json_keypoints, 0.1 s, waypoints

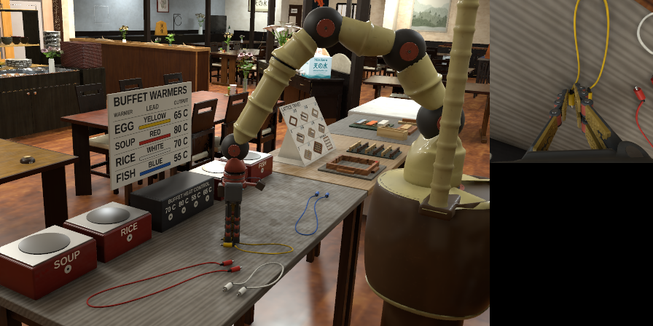R 532 293 23, -1 0 -100, -53 85 1, 13. Base. Camera -243 1490 674, 50 -82 -28, -84 -54 4
{"arm": {"points": [532.5, 292.3, 142.7, 540.4, 279.0, 22.6, 523.2, 306.8, 22.8]}, "base": [0.0, 0.0, 0.000]}

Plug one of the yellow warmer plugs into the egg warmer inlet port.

{"arm": {"points": [533.8, 288.9, 153.3, 541.5, 276.6, 33.3, 526.3, 301.2, 33.3]}, "base": [0.6, -0.6, 0.000]}
